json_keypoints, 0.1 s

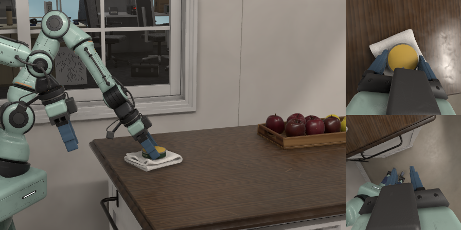R 346 -25 182, 26 18 -95, 57 -82 0, 35. L 363 399 41, 48 29 -83, 51 -86 0, 81. Camera 1193 -1157 617, -43 87 -25, 90 44 1
{"right": {"points": [314.6, -46.5, 295.6, 330.0, -2.5, 181.7, 361.7, -47.6, 181.9]}, "left": {"points": [305.5, 365.0, 140.2, 389.1, 355.7, 40.8, 337.5, 443.0, 40.9]}}

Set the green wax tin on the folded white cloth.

{"right": {"points": [314.5, -46.6, 295.7, 330.0, -2.5, 181.7, 361.7, -47.6, 181.9]}, "left": {"points": [305.4, 364.9, 143.1, 386.7, 359.8, 43.7, 340.0, 438.9, 44.0]}}
